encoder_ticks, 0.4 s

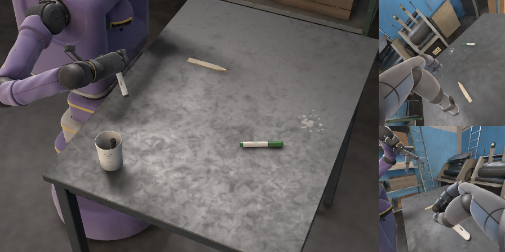R joints 28 77 4 100 142 -80 -1, 371 -357 1274, -30 72 -62, 80 55 25, 13, tips 16 22 106, 26 51 106, 7 51 106. L joints 131 11 -80 93 -89 100 -98, 414 -12 1355, 0 0 -100, -100 0 0, 83, tips 17 11 104, 26 -92 107, 7 -92 107. Torso joints 405. Camera 1149 -1479 2354, -30 63 -71, 91 42 -1
2366,2929,2090,3185,3661,1138,2040,13,16,22,106,26,51,106,7,51,106,3538,2168,1139,3101,1033,3188,934,83,17,11,104,26,-92,107,7,-92,107,405

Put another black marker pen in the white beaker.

2376,2934,2093,3013,3675,1084,2124,0,18,38,102,26,41,102,7,45,104,3540,2168,1140,3100,1034,3189,933,83,17,11,104,26,-92,107,7,-92,107,405
